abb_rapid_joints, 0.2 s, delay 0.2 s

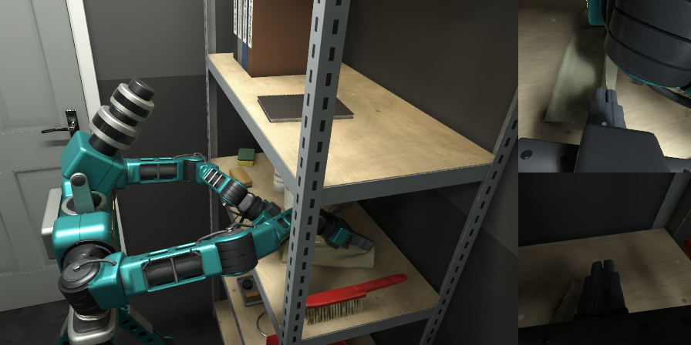R joints 103 12 -121 58 -130 53 74, 756 -157 70, 85 -25 -46, -16 -96 23, 2. L joints 80 11 -73 96 -141 74 -116, 556 -84 74, 70 -35 -62, -36 -93 12, 2. Torso joints 156. Camera 183 -883 813, 27 81 -52, 95 -30 4
T_ROB_R: MoveAbsJ [103.5,11.5,-120.8,57.7,-129.8,52.7,73.9], vmax, fine, tool0;
T_ROB_R: g_MoveTo 1.6;
T_ROB_L: MoveAbsJ [79.8,11.4,-73.3,95.5,-140.7,74.3,-116.5], vmax, fine, tool0;
T_ROB_L: g_MoveTo 1.5;
Set_torso [155.8];

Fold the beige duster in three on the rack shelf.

T_ROB_R: MoveAbsJ [100.7,8.2,-121.6,52.2,-126.4,44.4,58.1], vmax, fine, tool0;
T_ROB_R: g_MoveTo 0.0;
T_ROB_L: MoveAbsJ [76.7,15.7,-73.3,96.5,-141.9,73.4,-113.0], vmax, fine, tool0;
T_ROB_L: g_MoveTo 0.0;
